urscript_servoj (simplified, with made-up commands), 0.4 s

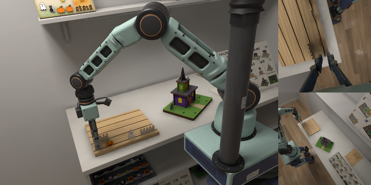R joints -62 41 -12 89 10 51 138, 357 443 86, 1 0 -100, -100 3 -1, 20. Torso joints 388. Base. Camera -417 529 650, 83 -34 -44, -42 -90 -10
servoj([-1.0887, 0.7178, -0.2165, 1.5599, 0.1766, 0.8825, 2.4098])
rq_move(218)
set_torso([0.388])
set_base([0.000, 0.000, 0.0000])

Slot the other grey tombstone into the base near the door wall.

servoj([-1.0846, 0.7442, -0.2110, 1.5672, 0.1831, 0.8480, 2.4036])
